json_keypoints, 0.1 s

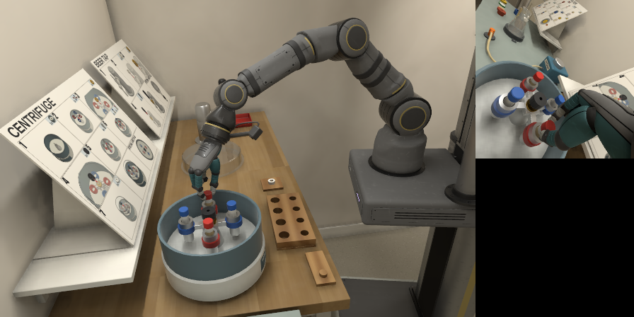R 533 313 155, 3 3 -100, 54 84 4, 7, tips 14 25 105, 13 51 106, 6 38 52. Base. Camera 339 905 563, 17 -87 -47, -99 -15 -9
{"arm": {"points": [528.9, 309.4, 275.2, 525.3, 301.4, 154.7, 539.9, 324.3, 155.9], "thumb": [13.9, 24.9, 104.7], "index": [13.5, 51.3, 106.0], "middle": [5.5, 38.0, 52.4]}, "base": [0.0, 0.0, 0.000]}

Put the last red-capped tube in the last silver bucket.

{"arm": {"points": [528.7, 309.2, 275.1, 527.0, 304.2, 154.8, 537.7, 321.0, 155.6], "thumb": [13.9, 33.9, 102.7], "index": [14.4, 42.3, 103.0], "middle": [5.5, 38.0, 52.3]}, "base": [0.0, 0.1, 0.000]}
